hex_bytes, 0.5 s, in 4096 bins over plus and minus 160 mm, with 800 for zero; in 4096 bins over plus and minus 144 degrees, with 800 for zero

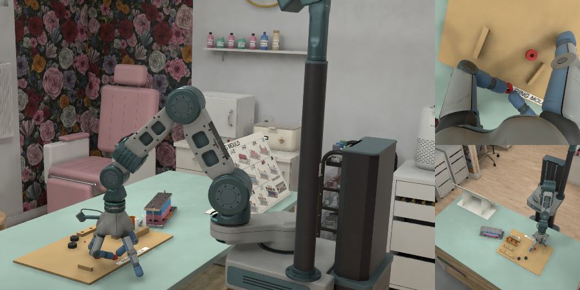R -282 657 1494, -2 100 2, 68 0 73, 10, tips 0 -14 127, 116 0 145, 0 15 127, -114 0 146. Base. Camera 1522, 1 20 98, 100 -3 0

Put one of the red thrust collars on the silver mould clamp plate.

9C0A994C58057FC800FFF80080080077B80085480080080085B800835800800800
